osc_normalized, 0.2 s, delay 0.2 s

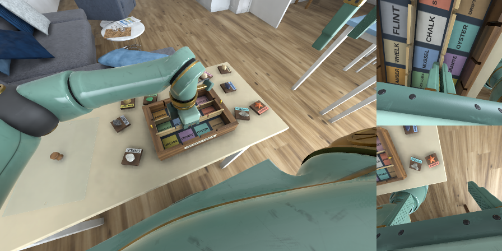R 335 -461 1085, 0 0 -100, 0 -100 0, 110. L 397 -105 850, 1 1 -100, -100 0 -1, 4. Base. Camera 185 -27 1227, 46 -20 -86, -40 -92 0

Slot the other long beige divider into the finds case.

[0.000, 0.000, 0.000, 0.000, 0.000, 0.000, -1.00, 0.004, -0.014, -0.007, 0.000, 0.000, 0.000, 0.99, 0.000, 0.000, 0.000]
